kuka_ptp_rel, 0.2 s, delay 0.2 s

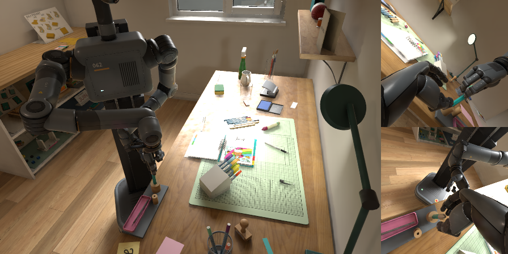R joints 76 28 -84 104 96 -79 -93, 415 54 132, 32 2 -95, -95 -1 -32, 26, tips 17 26 123, 25 69 124, 6 68 124, -13 40 67. L joints -31 11 -61 105 69 85 10, 310 63 94, 100 -9 -1, -9 -100 -1, 40, tips 17 -18 124, 26 -75 124, 6 -75 124, -13 -40 66. Torso joints 689. Base. Camera 1155 15 863, -78 22 -59, 30 95 -5

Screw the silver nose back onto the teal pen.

R: PTP_REL {A1 1.74, A2 -0.87, A3 -2.42, A4 1.72, A5 -3.87, A6 -3.65, A7 -21.04}
R: GRIP(26.0)
L: PTP_REL {A1 0.02, A2 -0.04, A3 -0.01, A4 -0.07, A5 -0.01, A6 0.02, A7 0.01}
L: GRIP(40.1)
